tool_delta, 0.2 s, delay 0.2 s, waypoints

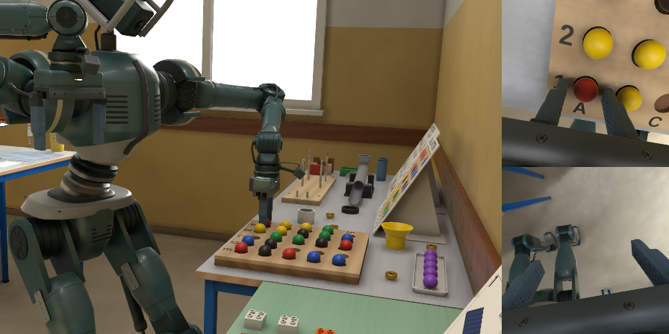R -313 129 953, 0 100 0, -59 0 -81, 110. L 54 387 1415, 0 100 0, -28 0 -96, 43. Base. Camera 431, 1 17 99, 100 -4 0

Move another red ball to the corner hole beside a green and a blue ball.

R500500500 L500500504500500500457 B500499500
